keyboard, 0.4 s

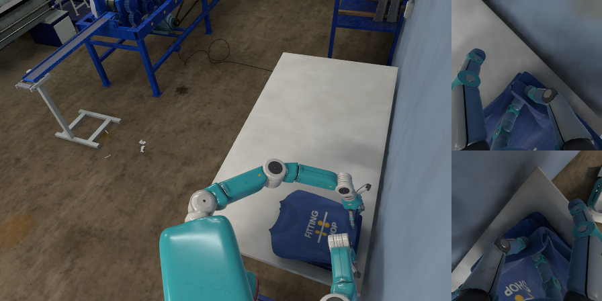R 338 1334 575, 28 95 10, -88 22 42, 3, tips 0 -5 122, 75 0 122, 0 11 122, -76 0 122. L 433 1330 797, 38 92 -6, 84 -38 -40, 4, tips 0 5 123, 75 0 121, 0 -12 122, -76 0 122. Base. Camera 1425, -8 74 67, 99 11 0

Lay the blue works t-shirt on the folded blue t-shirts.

R> d2 f2 s1 l1 x3 L> d2 f1 s1 x4
